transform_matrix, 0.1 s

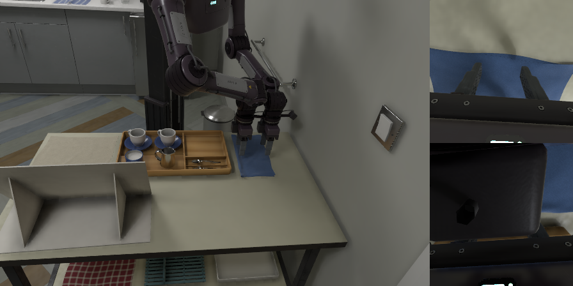R 329 -84 38, 0 0 -100, 60 -80 0, 60. L 411 -21 37, 0 0 -100, 60 -80 0, 60. Base. Camera 701 -1008 758, -38 72 -58, 86 51 7
right matrix: 0.797 0.604 -0.004 0.329 0.604 -0.797 -0.003 -0.084 -0.005 0.000 -1.000 0.038; gripper: 0.060
left matrix: 0.797 0.604 0.002 0.411 0.604 -0.797 0.000 -0.021 0.001 0.001 -1.000 0.037; gripper: 0.060
base: 0.000 0.000 0.000

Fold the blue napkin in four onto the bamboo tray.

right matrix: 0.794 0.608 -0.004 0.329 0.608 -0.794 -0.002 -0.084 -0.005 -0.001 -1.000 0.025
left matrix: 0.798 0.603 0.002 0.410 0.603 -0.798 -0.001 -0.022 0.001 0.002 -1.000 0.023
